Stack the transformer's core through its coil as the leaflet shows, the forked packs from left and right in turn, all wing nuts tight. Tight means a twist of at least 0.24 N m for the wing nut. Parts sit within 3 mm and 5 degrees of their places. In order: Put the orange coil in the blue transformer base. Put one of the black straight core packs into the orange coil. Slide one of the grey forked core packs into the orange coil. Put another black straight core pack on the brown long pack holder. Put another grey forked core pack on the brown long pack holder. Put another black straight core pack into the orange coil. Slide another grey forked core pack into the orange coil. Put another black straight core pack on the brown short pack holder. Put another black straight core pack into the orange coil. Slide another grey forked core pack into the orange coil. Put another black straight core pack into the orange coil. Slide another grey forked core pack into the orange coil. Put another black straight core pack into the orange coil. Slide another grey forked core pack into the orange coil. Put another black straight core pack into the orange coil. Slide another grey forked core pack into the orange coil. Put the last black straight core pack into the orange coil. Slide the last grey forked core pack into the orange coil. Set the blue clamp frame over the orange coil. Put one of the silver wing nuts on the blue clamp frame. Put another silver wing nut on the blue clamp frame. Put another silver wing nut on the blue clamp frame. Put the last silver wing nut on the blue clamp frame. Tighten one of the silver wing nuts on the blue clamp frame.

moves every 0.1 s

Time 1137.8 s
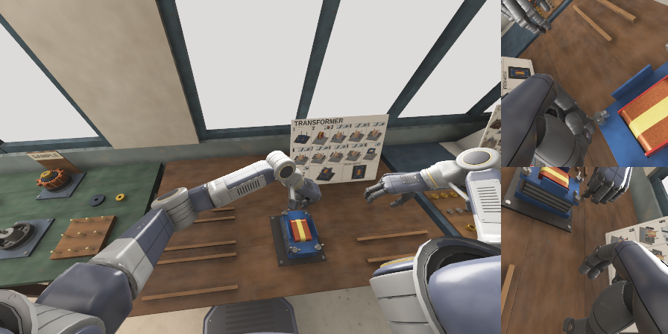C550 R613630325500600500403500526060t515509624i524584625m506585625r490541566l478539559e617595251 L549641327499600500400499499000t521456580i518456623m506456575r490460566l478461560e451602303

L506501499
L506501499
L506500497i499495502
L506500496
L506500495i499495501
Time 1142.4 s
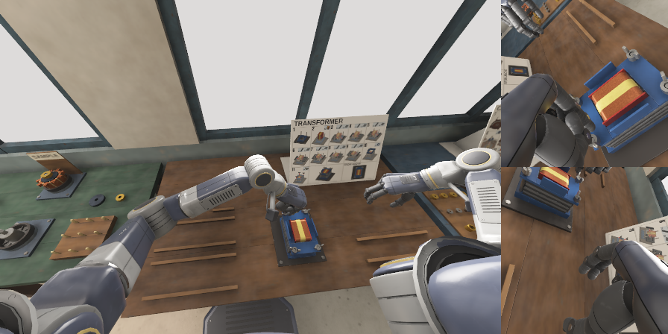C550 R613630324500600500403500526060t515509624i524584625m506585625r490541566l478539559e617596251 L533636317499600500400499499000t521456580i518452624m506456575r490460566l478461560e436607299

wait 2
L499501499
L499504499
L499506499
L499506499
L499506499
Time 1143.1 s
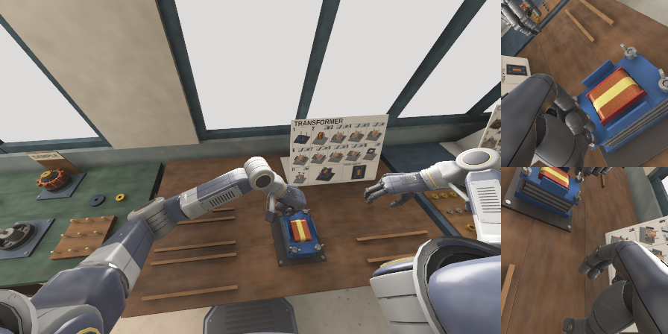C550 R613630324500600500403500526060t515509624i524584625m506585625r490541566l478539559e617596251 L533637317499600500400499499000t521456580i518452624m506456575r490460566l478461560e436608298

L498507499
L498507499
L498506499
L496504499
L494502499
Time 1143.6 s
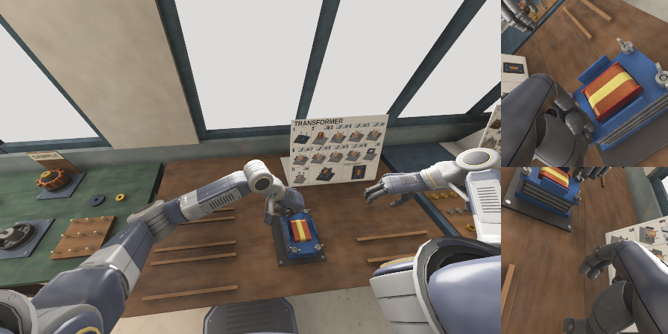C550 R613630324500600500403500526060t515509624i524584625m506585625r490541566l478539559e617596251 L532640317499600500400499499000t521456580i518452624m506456575r490460566l478461560e435609297

L493501498
L493500498
L494500499
L495501501
L495501502
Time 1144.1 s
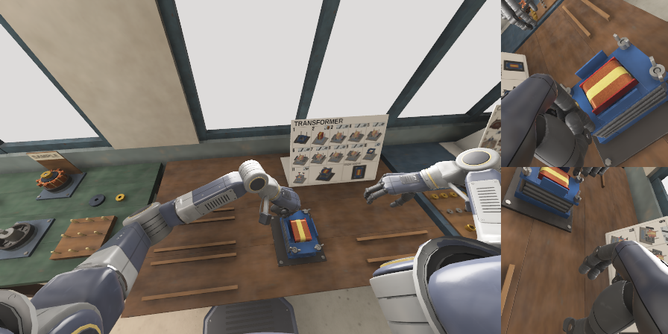C550 R613630324500600500403500526060t515509624i524584625m506585625r490541566l478539559e617596251 L529640317499600500400499499000t521456580i518452624m506456575r490460566l478461560e433610296

L495501503
L495501503
L494501504
L495501505
L497501506
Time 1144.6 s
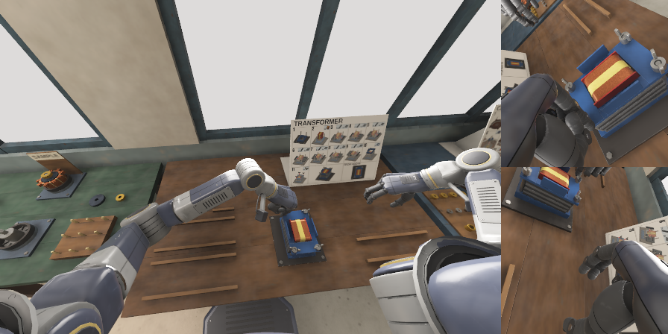C550 R613630325500600500403500526060t515509624i524584625m506585625r490541566l478539559e617596251 L527641319499600500400499499000t521456580i517451625m506456575r490460566l478461560e432610296

L498501507i499502499
L498501507
L498500507
L500500506
L503500506
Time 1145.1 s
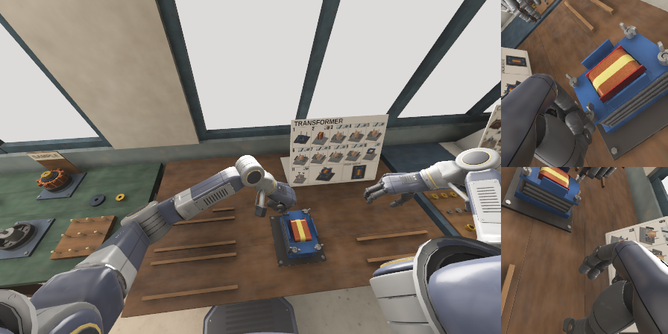C550 R613630325500600500403500526060t515509624i524584625m506585625r490541566l478539559e617596251 L527641322499600500400499499000t521456580i518455623m506456575r490460566l478461560e432609297

L504500505
L504500505i499497501
L504501504
L505501503i499495502
L505501501
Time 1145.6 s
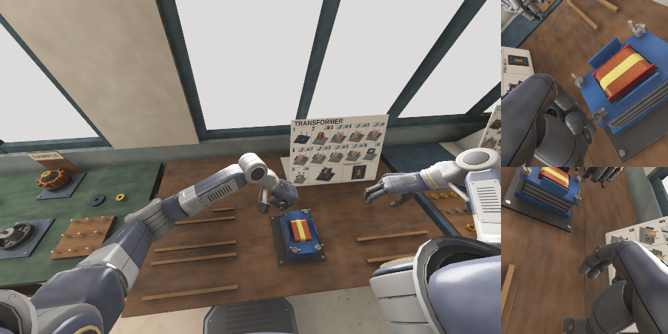C550 R613630325500600500403500526060t515509624i524584625m506585625r490541566l478539559e617596251 L529641325499600500400499499000t521456580i518456623m506456575r490460566l478461560e435608298

L506501500i498494502
L506501499
L506501499i498493502
L506501498
L506501496i498493502
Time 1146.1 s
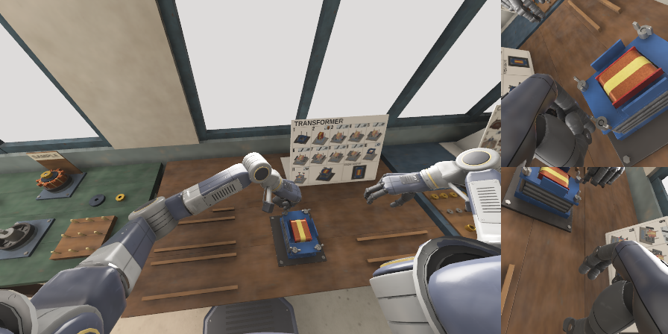C550 R613630324500600500403500526060t515509624i524584625m506585625r490541566l478539559e617596251 L532641325499600500400499499000t521456580i517453624m506456575r490460566l478461560e437607299

L505500495i498493502
L505500495i498493502
L504500495i499499500
L502500494i500504499
L501500494i501506499
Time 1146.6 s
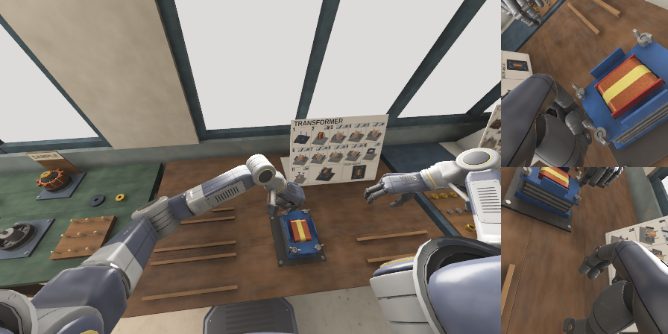C550 R613630324500600500403500526060t515509624i524584625m506585625r490541566l478539559e617596251 L535641323499600500400499499000t521456580i516447626m506456575r490460566l478461560e438607299

L500501493
L500501493i501506498e499498502
L499501493
L497500495
L496500495
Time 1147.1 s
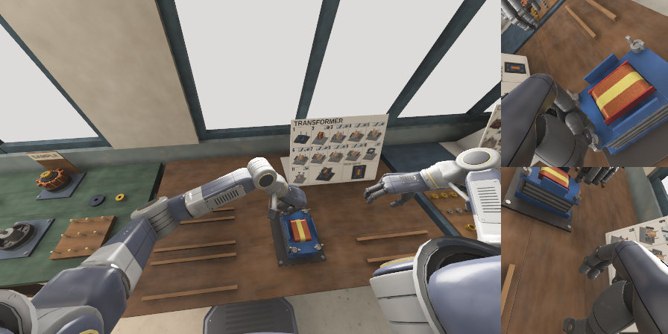C550 R613630324500600500403500526060t515509624i524584625m506585625r490541566l478539559e617595251 L535640320499600500400499499000t521456580i518455624m506456575r490460566l478461560e437607299

L496500495
L497500494
L496501494
L495501496
L494501497
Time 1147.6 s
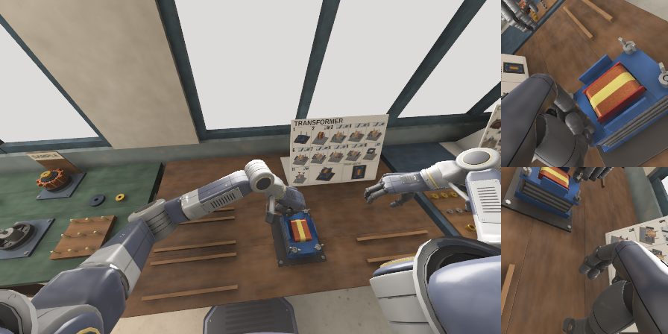C550 R613630324500600500403500526060t515509624i524584625m506585625r490541566l478539559e617595251 L533640317499600500400499499000t521456580i518455624m506456575r490460566l478461560e436609298

L494501497
L494501498
L494500498
L494500499
L494501501
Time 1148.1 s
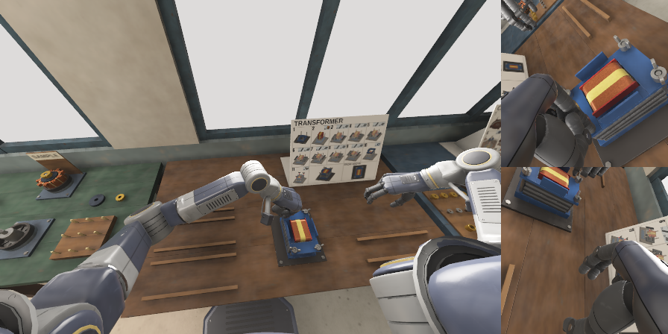C550 R613630324500600500403500526060t515509624i524584625m506585625r490541566l478539559e617595251 L530640317499600500400499499000t521456580i518455624m506456575r490460566l478461560e433610296

L494501502
L494501502
L494501502
L495501503
L496501505i500498501
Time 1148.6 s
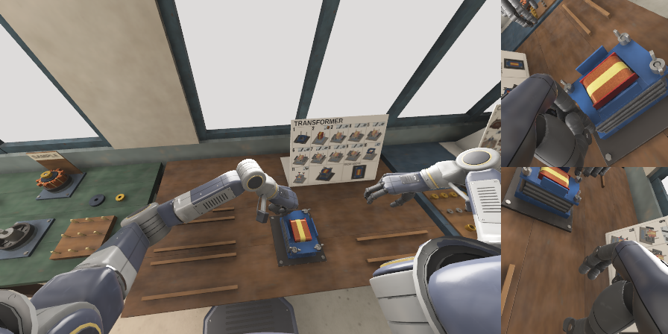C550 R613630324500600500403500526060t515509624i524584625m506585625r490541566l478539559e617595251 L528641318499600500400499499000t521456580i518454624m506456575r490460566l478461560e432610296

L497501506
L497501506i499497501
L498501505i499497501
L499501506
L501500506
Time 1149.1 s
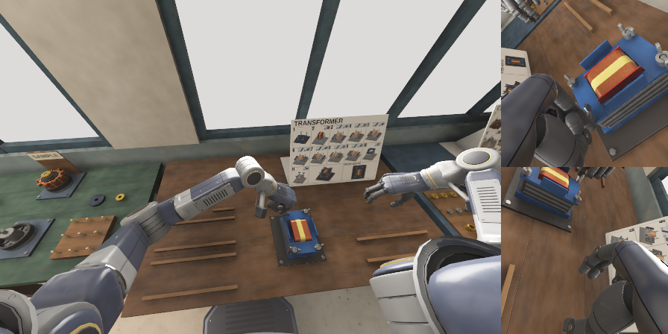C550 R613630325500600500403500526060t515509624i524584625m506585625r490541566l478539559e617595251 L527641322499600500400499499000t521456580i517453624m506456575r490460566l478461560e432609296

L502500506
L503500506i499497501
L503500505
L504500503
L506501502i499496501
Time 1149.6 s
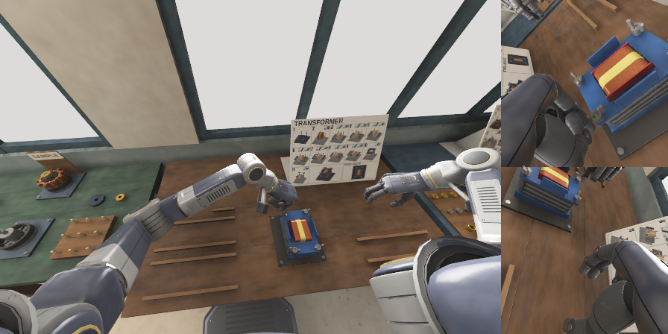C550 R613630325500600500403500526060t515509624i524584625m506585625r490541566l478539559e617595251 L529641324499600500400499499000t521456580i517454624m506456575r490460566l478461560e434608298

L506501501i499495501
L506501501
L506500500
L506500498
L506501497
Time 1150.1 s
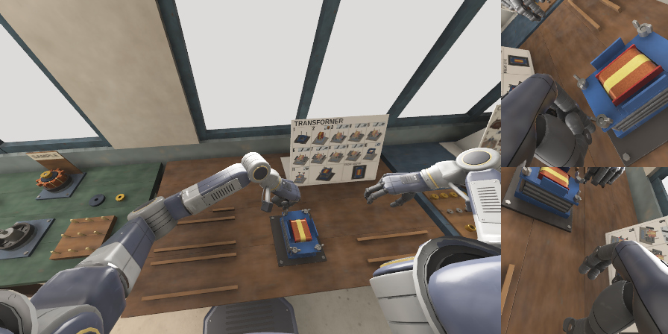C550 R613630324500600500403500526060t515509624i524584625m506585625r490541566l478539559e617595251 L532641325499600500400499499000t521456580i518455624m506456575r490460566l478461560e436607299

L506501496
L506501495i499493502
L506501495
L504500494i499493502
L503500493i498492502
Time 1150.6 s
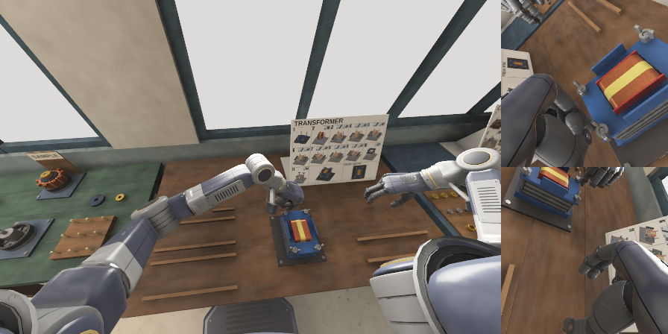C550 R613630324500600500403500526060t515509624i524584625m506585625r490541566l478539559e617595251 L534641324499600500400499499000t521456580i517452624m506456575r490460566l478461560e438607299

L502501492
L501501492e500497502
L501501493
L499501493i499497501
L498501493i499498500
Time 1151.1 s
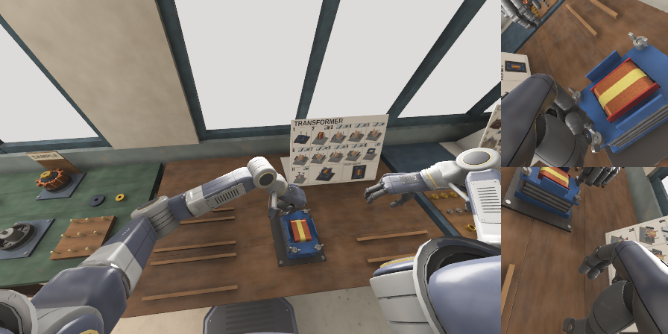C550 R613630324500600500403500526060t515509624i524584625m506585625r490541566l478539559e617595251 L535641321499600500400499499000t521456580i516448626m506456575r490460566l478461560e438607299

L497500493i500499500
L497500494
L496501495i500501500
L495501495i500502499
L493500496i500503499
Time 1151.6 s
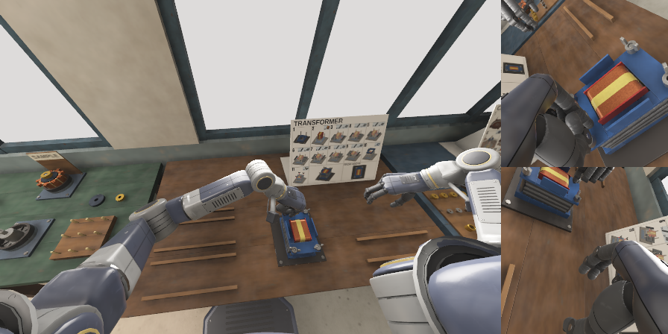C550 R613630324500600500403500526060t515509624i524584625m506585625r490541566l478539559e617595251 L534641318499600500400499499000t521456580i516447626m506456575r490460566l478461560e436608298

L493500497i501505498
L494500496
L495500497i500502500
L495501499
L494501500
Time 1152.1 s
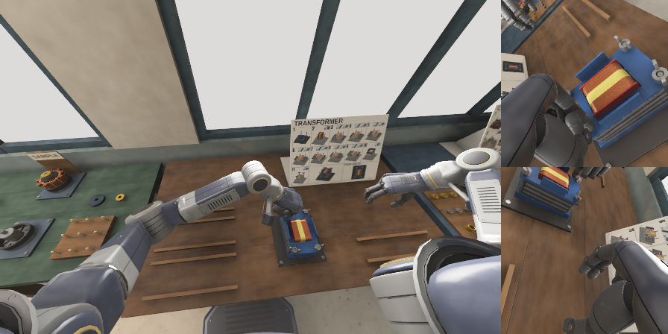C550 R613630324500600500403500526060t515509624i524584625m506585625r490541566l478539559e617595251 L531641317499600500400499499000t521456580i517452625m506456575r490460566l478461560e434609297

L493501500
L493500500
L494501501
L495501502
L496501503
